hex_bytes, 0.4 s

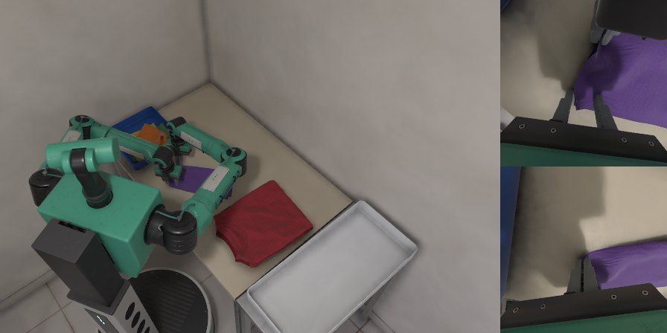R -334 1520 1197, -5 96 -27, 98 0 -20, 2. L -358 1528 1101, 2 99 10, 98 0 -20, 36. Base. Camera 1543, 0 79 61, 100 0 0

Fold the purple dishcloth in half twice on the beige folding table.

800800800800800800FE780383F8058087FF804C5B800800800
